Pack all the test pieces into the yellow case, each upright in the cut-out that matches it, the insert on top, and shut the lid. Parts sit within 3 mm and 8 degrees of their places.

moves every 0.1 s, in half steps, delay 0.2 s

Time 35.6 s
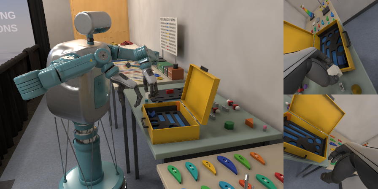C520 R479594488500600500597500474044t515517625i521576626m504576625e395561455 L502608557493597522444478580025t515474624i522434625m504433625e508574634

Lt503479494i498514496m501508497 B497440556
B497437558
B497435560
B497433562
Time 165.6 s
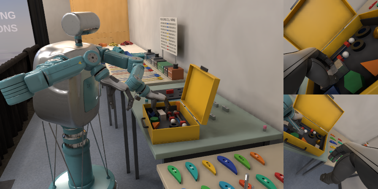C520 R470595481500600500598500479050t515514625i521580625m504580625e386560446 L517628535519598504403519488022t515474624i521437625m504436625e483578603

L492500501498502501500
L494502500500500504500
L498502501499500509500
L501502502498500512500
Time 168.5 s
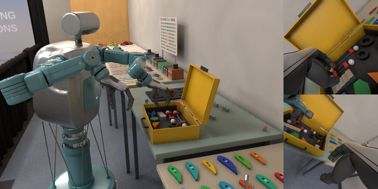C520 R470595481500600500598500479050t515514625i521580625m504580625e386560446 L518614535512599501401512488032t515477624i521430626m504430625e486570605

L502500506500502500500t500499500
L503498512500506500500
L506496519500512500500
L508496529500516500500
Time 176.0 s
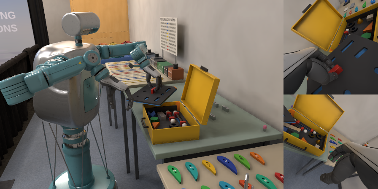C520 R470595481500600500598500479050t515514625i521580625m504580625e386561446 L509608578499600502411498546008t515465624i521442625m504442625e491560662

B501499500
B505492500
B512480500
B517471501
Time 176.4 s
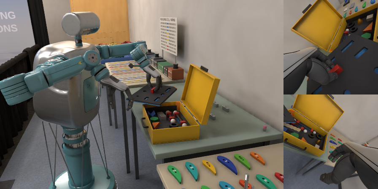C520 R470595481500600500598500479050t515514625i521580625m504580625e386561446 L509608577499600502411498546008t515465624i521442625m504442625e491560662

B516472501
B510483500
hold
hold
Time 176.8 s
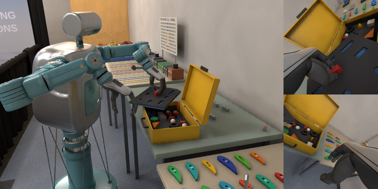C520 R474595468500600501598500479050t515514625i521580625m504580625e390561434 L514609564499600503411498546008t515465624i521442625m504442625e495560650

hold
hold
hold
hold
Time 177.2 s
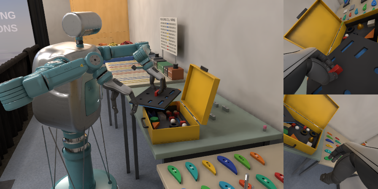C520 R474595468500600500598500479050t515514625i521580625m504580625e390560433 L514608565499600502411498546008t515465624i521442625m504442625e495560649

L501498497500498500500
L503496490500494500500
L505486481500490500500
L505474470500488500500
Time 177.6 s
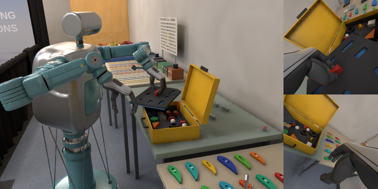C520 R474595468500600500598500479050t515514625i521580625m504580625e390561433 L514608565499600502410498545008t515465624i521442625m504442625e495560649

L506456461501486502500
L504444453501484502500
L499440440500478500500
L496446428502474499500
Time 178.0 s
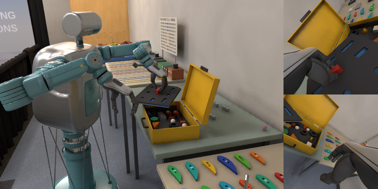C520 R474595468500600500598500479050t515514625i521580625m504580625e390561433 L515603559498600502407497537008t515465624i521442625m504442625e497558641

L500462416502470499500e495466388
L508484408502466499500e486476376
L520508407503466501500e478496379
L531524412501468502500e473512386
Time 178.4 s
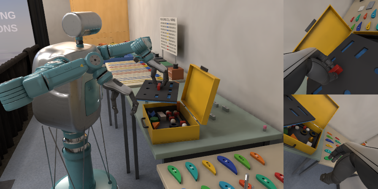C520 R474595468500600500598500479050t515514625i521580625m504580625e390560433 L515592542497600503401497516008t515465624i521442625m504442625e498550621

L530538425497472499500e471522404
L523546441497478497500e473526424
L516548461498484496500
L510544477499490498500
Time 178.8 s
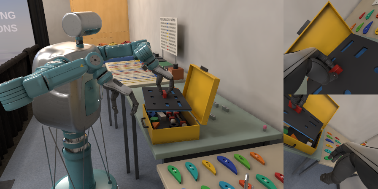C520 R474595468500600500598500479050t515514625i521580625m504580625e390560433 L520598524495600503400495494008t515465624i521442625m504442625e492552597

L506532489
L503520497
L500508500499500498500
hold
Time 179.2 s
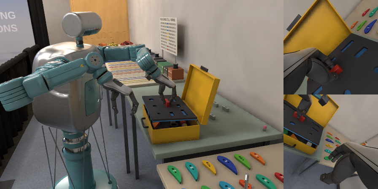C520 R474595468500600500598500479050t515514625i521580625m504580625e390561433 L522606520496600502401496487008t515465624i521442625m504442625e489557588

L500500500
hold
hold
hold
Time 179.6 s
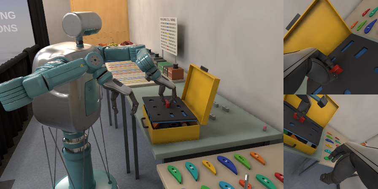C520 R474595468500600500598500479050t515514625i521580625m504580625e390561433 L522607520496600502401497487008t515465624i521442625m504442625e489558589

hold
L498498501
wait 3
L498512501502502499500
L498526501503502497500
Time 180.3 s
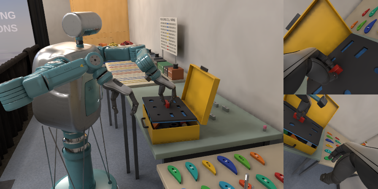C520 R474595468500600500598500479050t515514625i521580625m504580625e390561433 L522607520496600502401497488008t515465624i521442625m504442625e489558589

L499530498
L499522498
L500510494
L501502487
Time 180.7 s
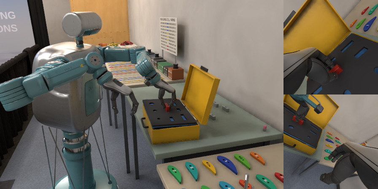C520 R474595468500600500598500479050t515514625i521580625m504580625e390561433 L522612519498600503401498488008t515465624i521442625m504442625e489560588

L502502488497500499500
L501506497496500500500
L506504504
L513500505
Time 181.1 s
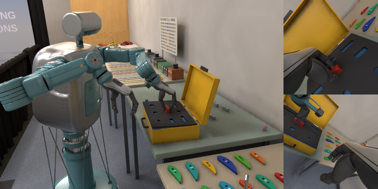C520 R474595468500600500598500479050t515514625i521580625m504580625e390561433 L522614518498600502401498488008t515465624i521443625m504442625e488561587

L510502504499500498500
L503504503500500496500
L500504500500500494500
L500506500500500496500e501516502
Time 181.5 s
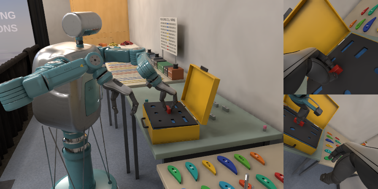C520 R474595468500600500598500479050t515514625i521580625m504580625e390561433 L523615519499600501401499489008t515466624i521443625m504442625e489562588

L498514501
L496522500
L496516502
hold
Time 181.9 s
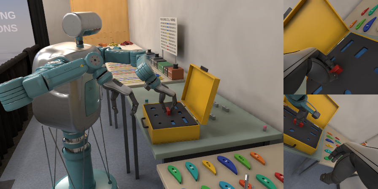C520 R474595468500600500598500479050t515514625i521580625m504580625e390561433 L523617519501600501401501489008t516466624i521443625m504443625e489565588

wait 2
L500500500t501486496i499509497m500504498
L500502500t501500500i500501500m500501500
Lt500501500i500499500m500499500
Lt500501500i500499500m500498500
L499500498t500501500i500498500m500498500
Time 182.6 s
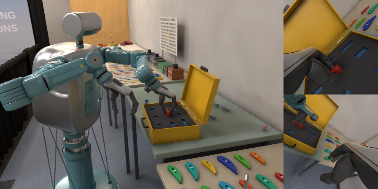C520 R474595468500600500598500479050t515514625i521580625m504580625e390561433 L523619519501600501401501489010t515467624i521442625m504442625e489566588

L499498498t500502500i500497500m500497500
L500492500t500503499i500497499
L500484500t500502500m500497500
L501472502t500501500i500498500
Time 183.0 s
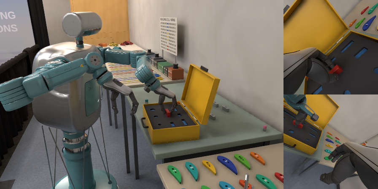C520 R474595468500600500598500479050t515514625i521580625m504580625e390561433 L523618519501600501401501489015t515469624i521439625m504439626e489566588

L501464502t500499501
L500470500
L499480498t500499500
L500490500
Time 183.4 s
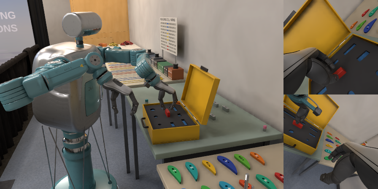C520 R474595468500600500598500479050t515514625i521580625m504580625e390561433 L523612519501600501401501489019t515470625i521437625m504437626e489563589

L500496500
hold
hold
hold
L502504506t500506500i500494500m500494500
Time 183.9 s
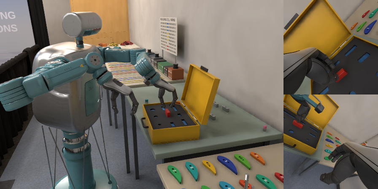C520 R474595468500600500598500479050t515514625i521580625m504580625e390561433 L523610519501600501401501489018t515470624i521437625m504437626e489562588

L503510514500504500500t500511500i500489500m500489500
L502512527500506500500t500511500i500489500m500489500
L498512542500508500500
L490508560500508500500e528496568
L486502577500508500500
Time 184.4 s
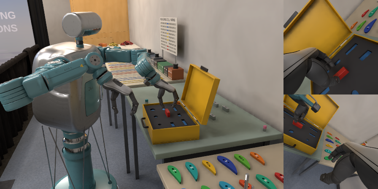C520 R474595468500600500598500479050t515514625i521580625m504580625e390561433 L523612521501600501400502491037t515479624i521427625m504427626e491563592

L486496592500508500500
L492496603500508500500
L509498607501510502500e515496615
L526502604499512503500e505494617
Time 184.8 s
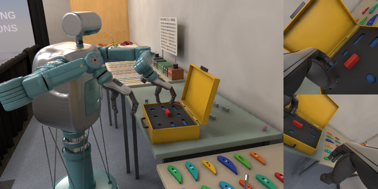C520 R474595468500600500598500479050t515514625i521580625m504580625e390560433 L521613537502600501400502497042t515482624i521425625m504424626e497563610

L543506599499514503500
L558510593501516502500
L572514581501518502500
L583516570499518503500
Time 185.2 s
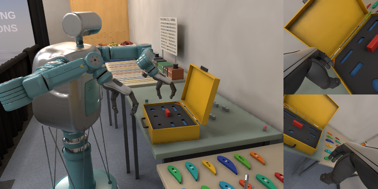C520 R474595468500600500598500479050t515514625i521580625m504580625e390561433 L525613559502600500400502506042t515482624i521425625m504424626e498562634

L591518553498520501500e488506544
L600520537500524500500e494506518
L603520518500526500500e504508488
L601520504500526500500
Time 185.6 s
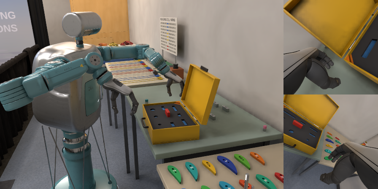C520 R474595468500600500598500479050t515514625i521580625m504580625e390561433 L542617574500600499402500520042t515482624i521425625m504424626e495564649

L589516496499524498500
L574514496499524498500
L553522498499520498500
L537528500500514500500
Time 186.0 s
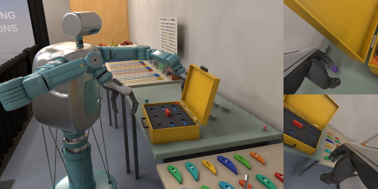C520 R474595468500600500598500479050t515514625i521580625m504580625e390560433 L563620576499600500407500538042t515482624i521425625m504424626e496567644

L520526501502506499500
L506518500
L500510500
hold
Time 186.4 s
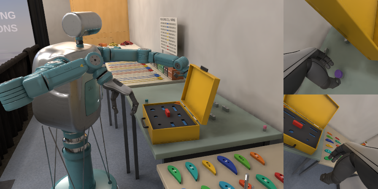C520 R474595468500600500598500479050t515514625i521580625m504580625e390560433 L571625576499600500412499547042t515482624i521425625m504424626e497570637

hold
L499500498500502500500
hold
hold
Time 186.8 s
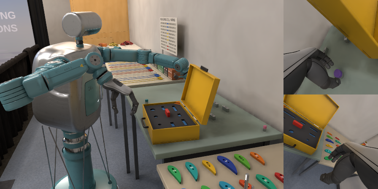C520 R474595468500600500598500479050t515514625i521580625m504580625e390560433 L572627576500600500412500547042t515482624i521425625m504424626e497571637

hold
L502510499t500494500i500504500m500506500
L504520498
L504528498500498500500i500504500m500506500
L501528497t500496500i500504500m500506499
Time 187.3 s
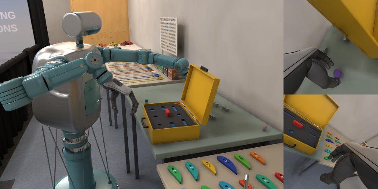C520 R474595468500600500598500479050t515514625i521580625m504580625e390560433 L572628576500600500412500548037t515479624i521427625m504427626e497572636

L502522499t500496500i500504500m500506500
L502514499t500496500i500504500m500506500
L500506500t500496500i500504500m500505500
Lt500496500i500504500m500506500
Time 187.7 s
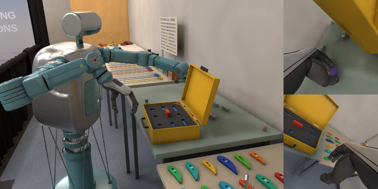C520 R474595468500600500598500479050t515514625i521580625m504580625e390560433 L572633576500600500412500547026t515474624i521432625m504435625e497574635

Lt500501500i500504500m500501500
Lt500501500i500505500
Lt500496499i500501500m500503499
Lt500489498i500502499m500504499
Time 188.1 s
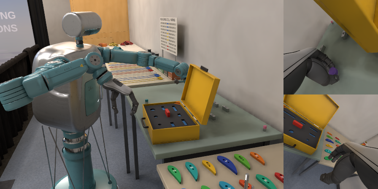C520 R474595468500600500598500479050t515514625i521580625m504580625e390560433 L572634576500600500412500547022t515473625i521436625m504438626e497575635

Lt501487497i500503498m500505498
Li500505498
Lm501505498
L500498500t500490498
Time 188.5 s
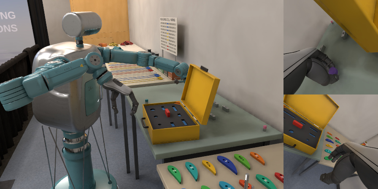C520 R474595468500600500598500479050t515514625i521580625m504580625e390560433 L572634576500600500412500547019t516471625i521436625m503439626e497575635

L498492501
L492480501
L484468504500502500500e499476524
L472458505
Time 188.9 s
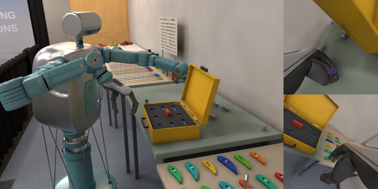C520 R474595468500600500598500479050t515514625i521580625m504580625e390560433 L572633576500600500412500547019t516471625i522436625m504439626e497575635

L454454504503504501500t500489497i499506499m500506498
L437452504505504502500t500487496i499507498
L424452503507502501500t500486496i499508498m500507498
L410456498506500500500
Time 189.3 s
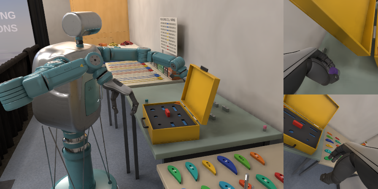C520 R474595468500600500598500479050t515514625i521580625m504580625e390560433 L564624577500600502413499549019t516471625i521436625m504439626e497569642

L403462490508498499500m501507497e490470534
L399472481510496498500e495472515
L399482470510494498500e502478495
L403486458507496497500
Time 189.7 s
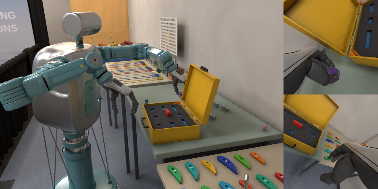C520 R474595468500600500598500479050t515514625i521580625m504580625e390561433 L545615576501600507413498549018t516471625i521436625m504439626e494563651

L408490449506498498500
L414490438504500500500
L418490432504502500500
L425490427504502498500e514486423
